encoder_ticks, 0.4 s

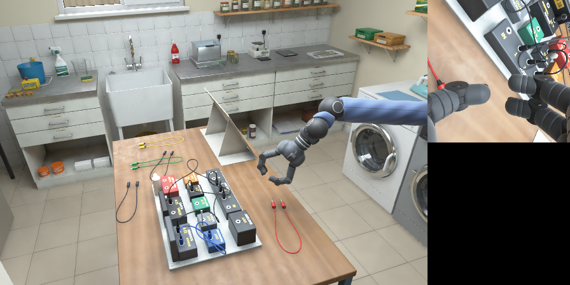R joints -45 38 50 119 -52 -32 103, 429 -775 149, 62 -22 -76, 47 -67 58, 18, tips 0 -21 159, 15 20 160, -15 19 160. Torso joints 948. Base. Camera 970 71 871, -31 -81 -50, -92 38 -3
1541,2482,2617,3396,1453,1681,3215,18,0,-21,159,15,20,160,-15,19,160,948,0,0,2048

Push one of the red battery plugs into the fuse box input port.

1516,2663,2562,3329,1257,1717,3306,18,0,-21,159,15,20,160,-15,20,160,947,0,0,2048
